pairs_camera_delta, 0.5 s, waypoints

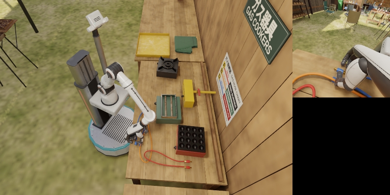R -92 368 1461, 5 88 48, -98 -4 17, 14, tips 26 40 156, 25 89 157, 9 62 106, -14 57 94, -31 55 85. Base. Camera 2212, -2 -60 -80

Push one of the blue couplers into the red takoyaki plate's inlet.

position x=-12 y=+3 z=+10 rotation rx=+0.7 ry=-2.3 rz=+4.0 grip=-8 thumb thumb_x=-3 thumb_y=+8 thumb_z=-2 index index_x=+0 index_y=-1 index_z=-1 middle middle_x=+0 middle_y=+0 middle_z=-1 ring ring_x=+0 ring_y=+1 ring_z=-1 little little_x=+1 little_y=+0 little_z=+0 | base forward=+0 left=+0 turn_left=+0.0
